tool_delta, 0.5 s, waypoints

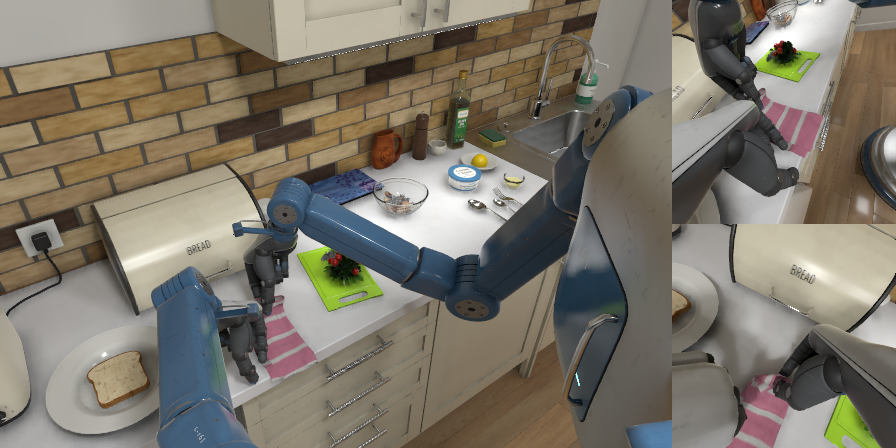R -178 803 817, 3 89 -45, -52 40 75, 0, tips 22 54 176, 23 76 178, 9 63 96, -14 59 85, -31 57 78. L -178 828 669, 19 95 -23, -17 -20 -97, 22, tips 22 -35 177, 21 -96 178, 9 -62 106, -14 -57 94, -30 -56 85. Camera 1765, -1 58 82, 100 2 0

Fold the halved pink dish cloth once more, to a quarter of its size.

R499503498t501515496i503485494m499500499r499500499l501501499 L499500505499500500504t500500500i498492501m500500500l500501499
